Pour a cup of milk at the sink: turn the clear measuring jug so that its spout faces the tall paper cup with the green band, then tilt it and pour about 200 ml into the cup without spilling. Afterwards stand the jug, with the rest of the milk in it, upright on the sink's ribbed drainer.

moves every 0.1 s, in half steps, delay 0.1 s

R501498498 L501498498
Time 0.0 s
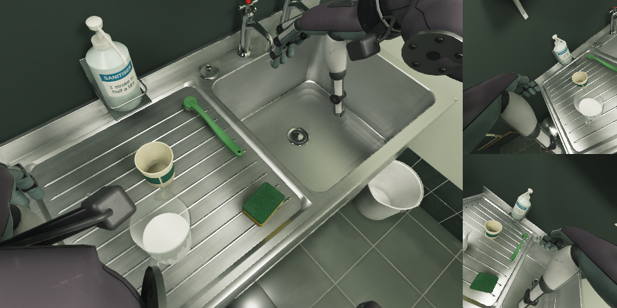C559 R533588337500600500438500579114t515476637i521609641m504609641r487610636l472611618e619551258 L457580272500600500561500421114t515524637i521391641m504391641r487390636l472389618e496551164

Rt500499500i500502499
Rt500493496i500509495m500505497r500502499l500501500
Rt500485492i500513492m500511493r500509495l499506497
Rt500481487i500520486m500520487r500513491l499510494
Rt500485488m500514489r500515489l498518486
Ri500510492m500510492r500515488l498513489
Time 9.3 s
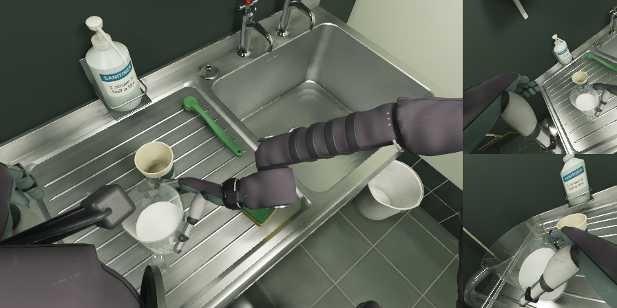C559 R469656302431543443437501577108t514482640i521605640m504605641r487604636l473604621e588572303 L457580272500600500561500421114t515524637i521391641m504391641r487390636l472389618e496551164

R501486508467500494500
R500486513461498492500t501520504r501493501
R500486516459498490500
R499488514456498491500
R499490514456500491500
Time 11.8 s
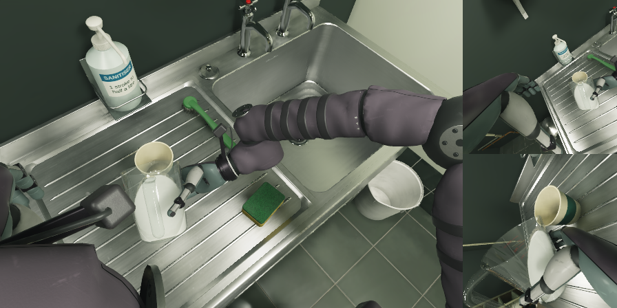C559 R468652310435495424442568545106t515482640i521604641m503603641r487603636l473604621e578577305 L457580272500600500561500421114t515524637i521391641m504391641r487390636l472389618e496551164

hold
hold
hold
hold
R500494497494500498500
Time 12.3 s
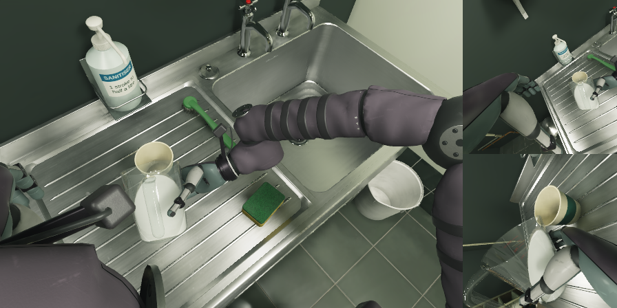C559 R468652310435495424442568546106t515482640i521604641m503603641r487603636l473604621e578577305 L457580272500600500561500421114t515524637i521391641m504391641r487390636l472389618e496551164

R498490499488500498500
R498486499483500496500
R500484500483500496500
R500484500483500496500
R500484500484500498500
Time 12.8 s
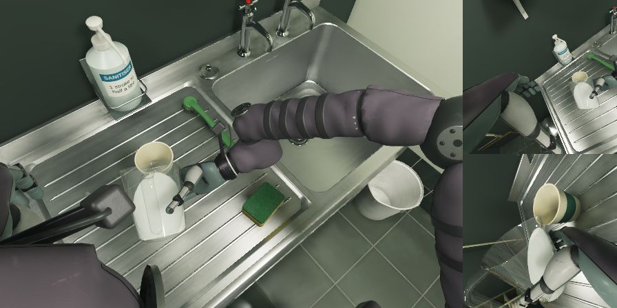C559 R467650310434489425444573539106t515482640i521604641m503603641r487603636l473604621e577577305 L457580272500600500561500421114t515524637i521391641m504391641r487390636l472389618e496551164

R500486500487500497500
R502488501491500498500
R501490498493500499500
R501492498
R501494498497500500500
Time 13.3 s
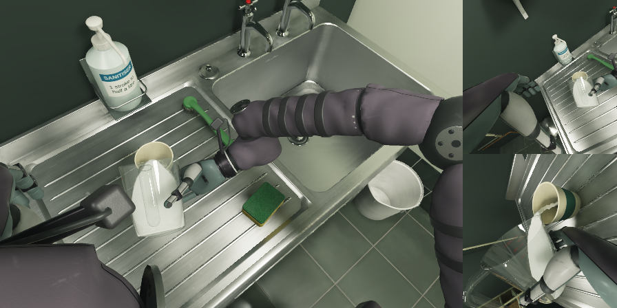C559 R467647310434484426445577532106t515482640i521604641m503603641r487602636l473604621e577578305 L457580272500600500561500421114t515524637i521391641m504391641r487390636l472389618e496551164

R500494500497500500500t500517504m500492500
hold
R501494498498500499500
R503494500498500499500
R501492498497500500500
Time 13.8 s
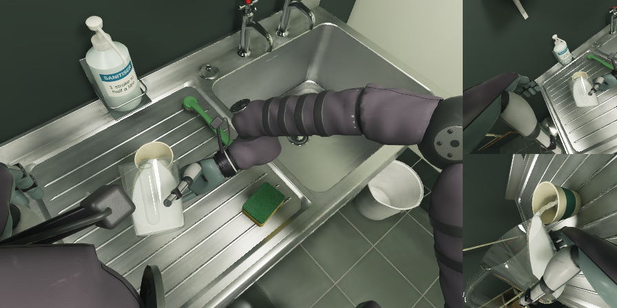C559 R467647311434483427445578531107t514482639i521604641m503603641r487602636l473604621e577578305 L457580272500600500561500421114t515524637i521391641m504391641r487390636l472389618e496551164

R501494498497500500500
R501494498497500500500
hold
R501494498497500500500
R501494498496500499500
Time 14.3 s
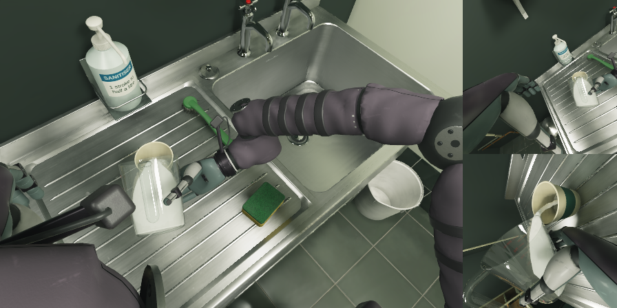C559 R467646311434482427445578529107t514482639i521604641m503603641r487602636l473604621e577578305 L457580272500600500561500421114t515524637i521391641m504391641r487390636l472389618e496551164

R501494498
R501494498
R501494498498500499500
R501494498
R500494500497500500500
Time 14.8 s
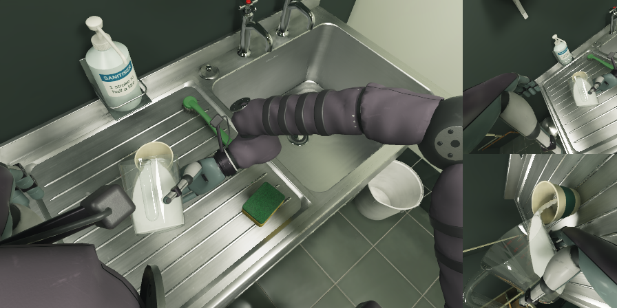C559 R467646311434480427446580528107t514482639i521604641m503603641r487602636l473604621e577578305 L457580272500600500561500421114t515524637i521391641m504391641r487390636l472389618e496551164

R500494500497500500500
R501494498496500499500
R501494498
R501494498497500500500
R501494498497500500500
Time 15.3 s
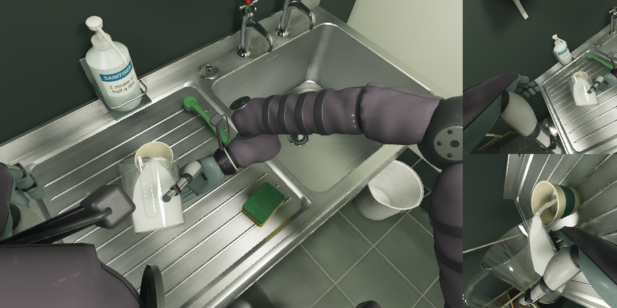C559 R467645311434479428447581526107t514482639i521604641m503603641r487602636l473604621e577578305 L457580272500600500561500421114t515524637i521391641m504391641r487390636l472389618e496551164

hold
R501494498496500499500
hold
R501494498
R501494498497500500500
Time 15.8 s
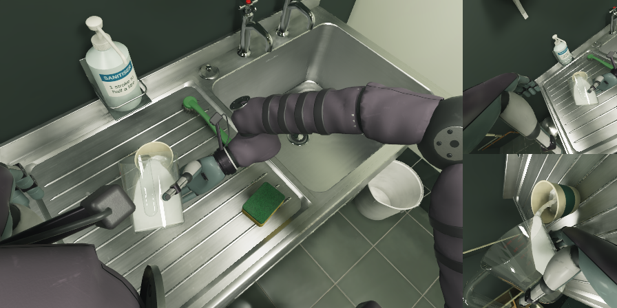C559 R467644311434477429447581524107t514482639i521604641m503603641r487602636l473604621e577578305 L457580272500600500561500421114t515524637i521391641m504391641r487390636l472389618e496551164

hold
R503494500496500499500
hold
R502494501
R500494500497500500500
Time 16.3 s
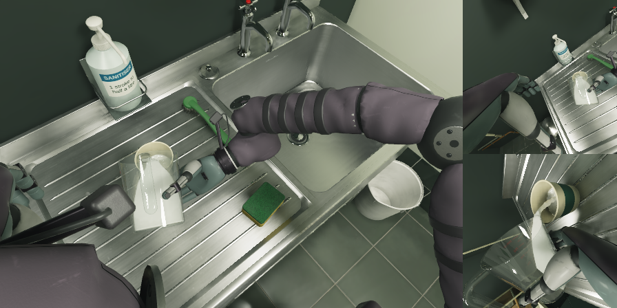C559 R467644311434476429447582522107t514482639i521604641m503603641r487602636l473604621e577578305 L457580272500600500561500421114t515524637i521391641m504391641r487390636l472389618e496551164

hold
R501502496504500501500
R502508494516500502500
R503518493526500506500
R503522493533500506500
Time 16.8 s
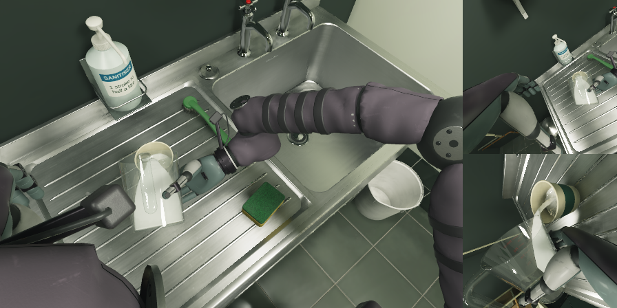C559 R467645311434479428447581525107t514482639i521604641m503603641r487602636l473604621e577578305 L457580272500600500561500421114t515524637i521391641m504391641r487390636l472389618e496551164

R503524493532500508500
R502518494528500507500
R501510496517500504500
hold
R501498498
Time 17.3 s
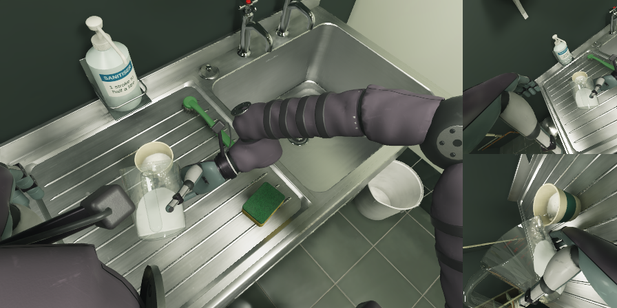C559 R467650310435490425443572540107t514482639i521604641m503603641r487602636l473604621e577578305 L457580272500600500561500421114t515524637i521391641m504391641r487390636l472389618e496551164

hold
hold
hold
hold
hold
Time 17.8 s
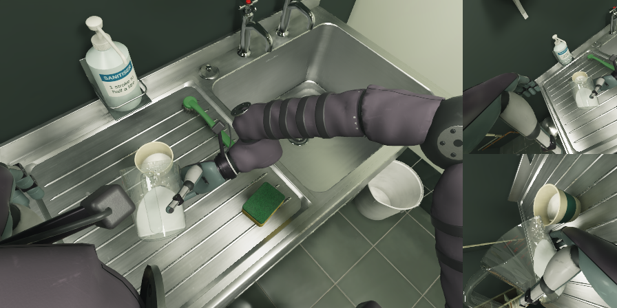C559 R467650310435491425443572540107t514482639i521604641m503603641r487602636l473604621e577578305 L457580272500600500561500421114t515524637i521391641m504391641r487390636l472389618e496551164

hold
hold
hold
hold
hold
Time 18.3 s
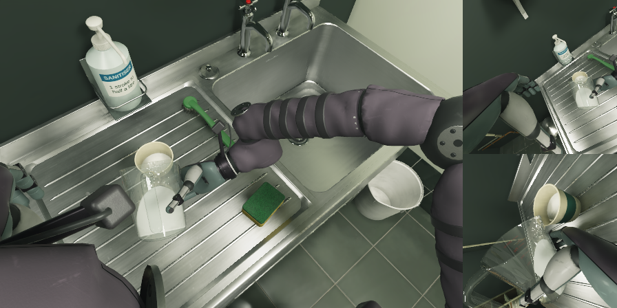C559 R467650310435491425443572540107t514482639i521604641m503603641r487602636l473604621e577578305 L457580272500600500561500421114t515524637i521391641m504391641r487390636l472389618e496551164

hold
hold
hold
hold
hold
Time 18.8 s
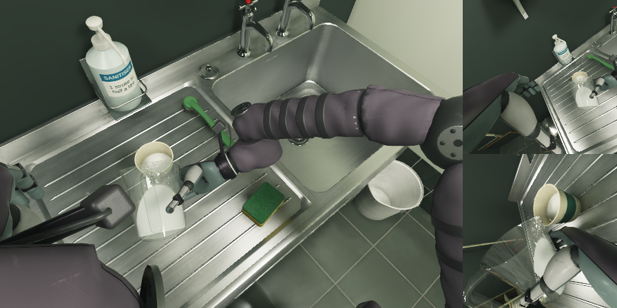C559 R467650310435491425443572540107t514482639i521604641m503603641r487602636l473604621e577578305 L457580272500600500561500421114t515524637i521391641m504391641r487390636l472389618e496551164

hold
hold
hold
hold
hold
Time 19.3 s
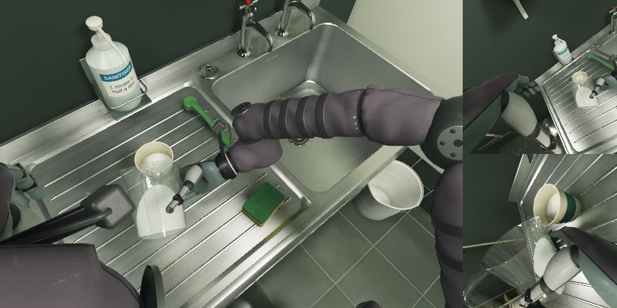C559 R467650310435491425443572540107t514482639i521604641m503603641r487602636l473604621e577578305 L457580272500600500561500421114t515524637i521391641m504391641r487390636l472389618e496551164

Ri499487502m501493500r500493501
hold
hold
hold
hold
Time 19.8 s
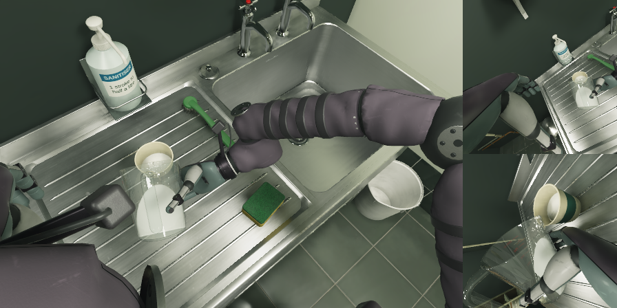C559 R467650310435491425443572540107t514482639i520604641m504603641r487602636l473604621e577578305 L457580272500600500561500421114t515524637i521391641m504391641r487390636l472389618e496551164

hold
hold
hold
R501500498509500502500
R501504496519500505500
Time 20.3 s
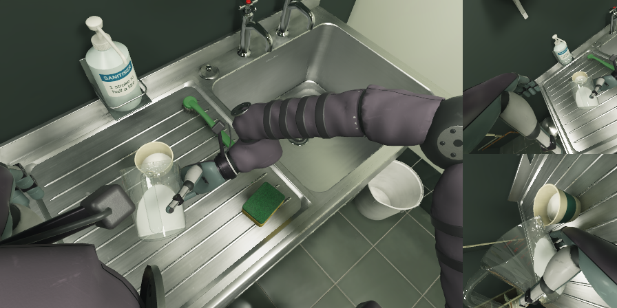C559 R467650310435491425443572540107t514482639i520604641m504603641r487602636l473604621e577578305 L457580272500600500561500421114t515524637i521391641m504391641r487390636l472389618e496551164

R502504491531500507500
R503502487538500507500
R505498481542500508500
R506494479544500509500
R507492478545500511500
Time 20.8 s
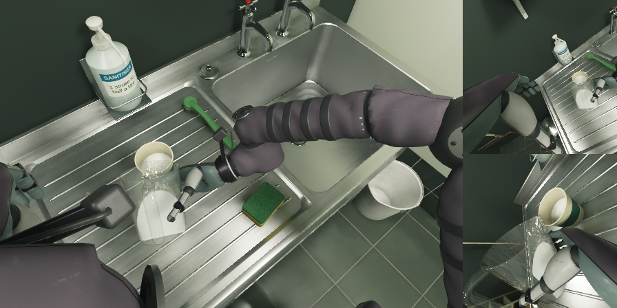C559 R467652309435504424441559554107t514482639i520604641m504603641r487602636l473604621e579575304 L457580272500600500561500421114t515524637i521391641m504391641r487390636l472389618e496551164

R507494478545500511500
R509498479545500511500
R512504479544500509500
R516508480544500509500
R520512478544500509500
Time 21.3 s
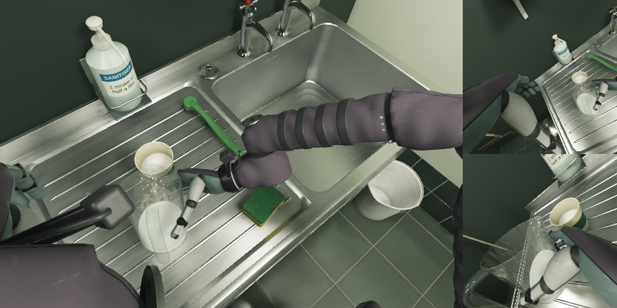C559 R469653304433526430437531571107t514482639i520604641m504603641r487602636l473604621e587573303 L457580272500600500561500421114t515524637i521391641m504391641r487390636l472389618e496551164

R520520475544500509500
R518528474544498509500
R512536479535498507500
R508538483526498506500
R503532490515500504500
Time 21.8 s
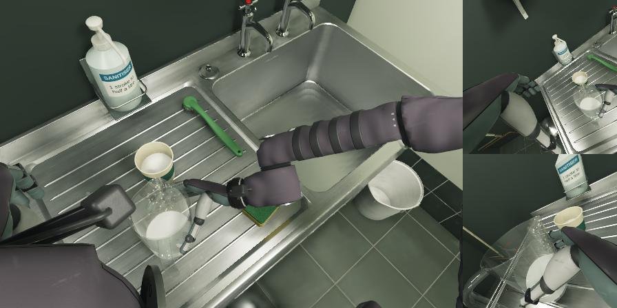C559 R472658300432540439436506576107t514481639i520603641m504603641r487602636l473604621e591575306 L457580272500600500561500421114t515524637i521391641m504391641r487390636l472389618e496551164

R502524494
R501514496
R501510498
hold
hold
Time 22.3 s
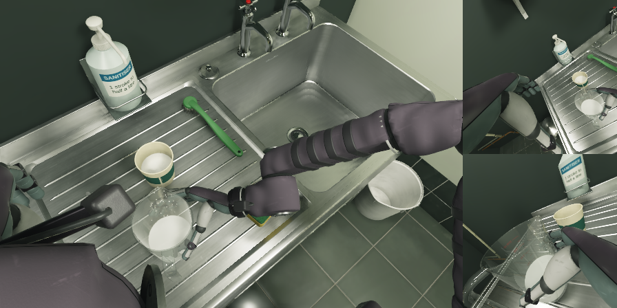C559 R472664299431543442436500577107t514481639i520603641m504603641r487602637l473604621e590579309 L457580272500600500561500421114t515524637i521391641m504391641r487390636l472389618e496551164

hold
hold
hold
hold
hold
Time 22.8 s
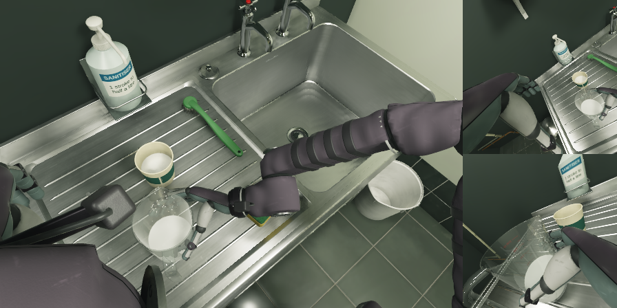C559 R472664299431543442436500577107t515481639i520603641m504603641r487601637l473604621e590579309 L457580272500600500561500421114t515524637i521391641m504391641r487390636l472389618e496551164

R501500498t500511503i500493501m500496500r501497501
Rt500502500i500499500m500499500r500499500
Rt500498500i500502500m500502500r500502500l500499501
Rt500497499i499504500m500504500r500504500l500501500
Rt500493497i500508498m500509498r500509499l499509496
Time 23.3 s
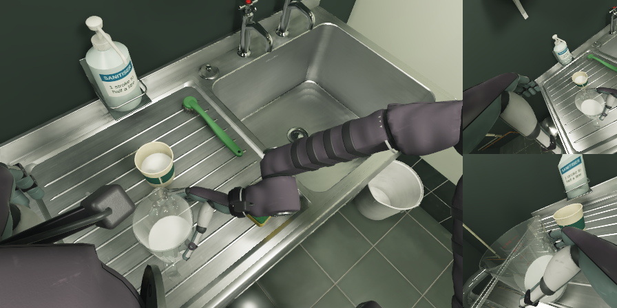C559 R472665300431543442436500577112t514478638i521605641m504604641r487603637l473604621e590579309 L457580272500600500561500421114t515524637i521391641m504391641r487390636l472389618e496551164

Rt501488494i500517492m500514494r500512495l499513493
Rt501487493i501511494r500511495l499511493
Rt500493496i500505497r500508496l499507495
R504498501
R514500508t502501501r500502499
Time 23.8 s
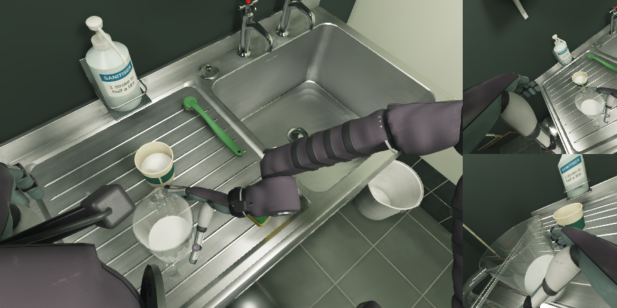C559 R472665299431543442436500576114t515465631i521619635m504619635r487618631l471619612e590579309 L457580272500600500561500421114t515524637i521391641m504391641r487390636l472389618e496551164

R529498521
R544498535t500501500
R559494547
R572488557t498500500
R578474565
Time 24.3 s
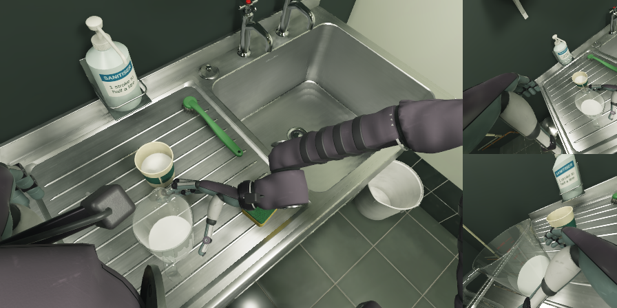C559 R480664306431543442436500577114t516466632i521619635m504619635r487619631l471620612e596576307 L457580272500600500561500421114t515524637i521391641m504391641r487390636l472389618e496551164

R577454564
R566438555
R551426538
R536426526
R522436515
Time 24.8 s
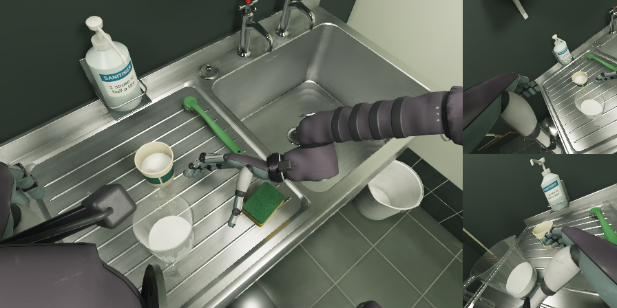C559 R494653318431543442436500577114t515466632i521619635m504619635r487619631l471620612e603567297 L457580272500600500561500421114t515524637i521391641m504391641r487390636l472389618e496551164

R511452509
hold
R501488498
hold
hold
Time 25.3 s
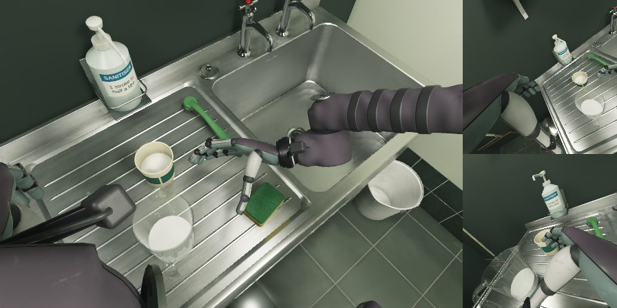C559 R496646320431543442436500577114t515466632i521619635m504619635r487619631l471620612e605564293 L457580272500600500561500421114t515524637i521391641m504391641r487390636l472389618e496551164

R501498498
hold
hold
hold
hold
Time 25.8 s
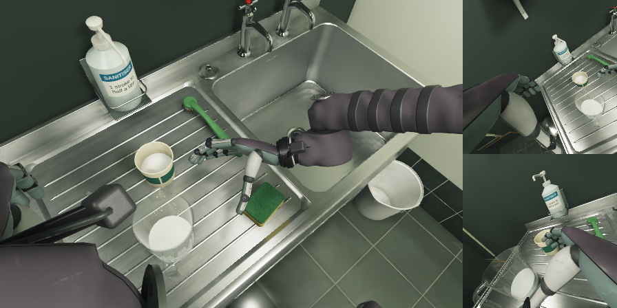C559 R496646320431543442436500576114t515466632i521619635m504619635r487619631l471620612e605564293 L457580272500600500561500421114t515524637i521391641m504391641r487390636l472389618e496551164

hold
hold
hold
hold
hold
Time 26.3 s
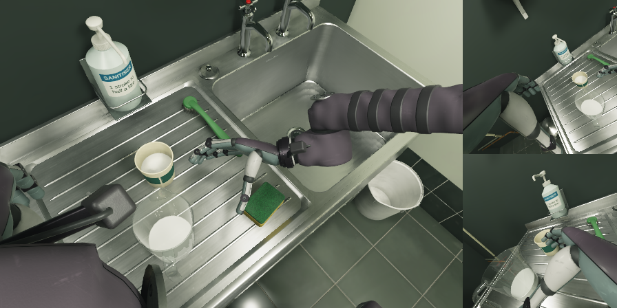C559 R496646320431543442436500576114t515466632i521619635m504619635r487619631l471620612e605564293 L457580272500600500561500421114t515524637i521391641m504391641r487390636l472389618e496551164

hold
hold
hold
hold
hold
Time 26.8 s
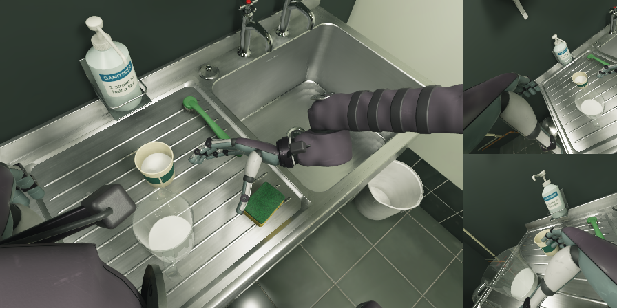C559 R496646320431543442436500576114t515466632i521619635m504619635r487619631l471620612e605564293 L457580272500600500561500421114t515524637i521391641m504391641r487390636l472389618e496551164

done
